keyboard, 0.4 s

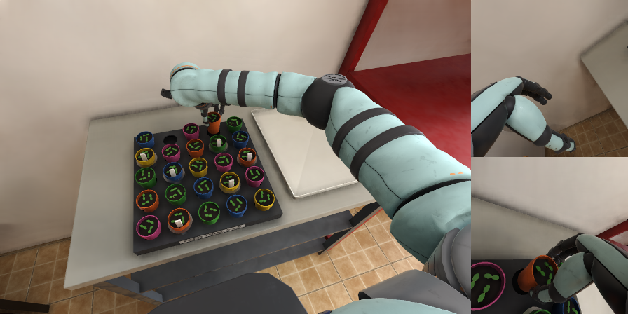R -58 461 507, 0 100 0, 49 0 87, 43, tips 12 11 104, 18 67 105, 3 66 105. L -453 290 191, 0 100 0, 54 0 -84, 68, tips 13 1 105, 18 -80 106, 3 -80 106. Base. Head -18 48. Camera 553, 2 79 61, 100 -3 0

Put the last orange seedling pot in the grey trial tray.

R> f25 x14
